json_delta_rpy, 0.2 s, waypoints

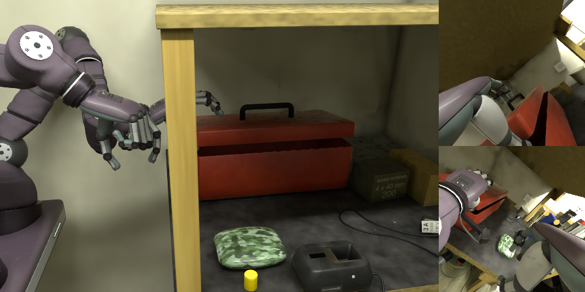R 439 -151 207, 14 1 -99, 99 0 14, 33, tips 15 8 139, 15 76 141, 7 35 80, -9 33 70, -22 32 62. L 604 43 190, 76 21 -61, -59 -16 -79, 90, tips 16 10 140, 21 -95 141, 4 -94 141, -12 -95 136, -27 -98 121. Camera 503 -799 493, 15 91 -38, 99 -16 0

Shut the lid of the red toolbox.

{"right": {"rotation": {"roll": 0.0, "pitch": -0.1, "yaw": 0.0}, "thumb": {"thumb_x": 0.0, "thumb_y": -0.2, "thumb_z": 0.0}, "index": {"index_x": 0.1, "index_y": 0.7, "index_z": 0.2}, "middle": {"middle_x": 0.0, "middle_y": 0.0, "middle_z": 0.1}, "ring": {"ring_x": 0.0, "ring_y": 0.3, "ring_z": -0.4}, "little": {"little_x": 0.0, "little_y": 0.3, "little_z": -0.4}}, "left": {"position": {"x": -14.6, "y": 1.6, "z": 6.0}, "rotation": {"roll": -0.4, "pitch": 0.1, "yaw": -0.5}, "grip": 0.77, "thumb": {"thumb_x": -0.2, "thumb_y": -1.5, "thumb_z": 0.1}, "index": {"index_x": 0.0, "index_y": -0.2, "index_z": 0.0}, "middle": {"middle_x": 0.0, "middle_y": 0.5, "middle_z": 0.0}, "ring": {"ring_x": 0.0, "ring_y": 0.3, "ring_z": 0.0}, "little": {"little_x": 0.0, "little_y": 0.1, "little_z": 0.0}}}
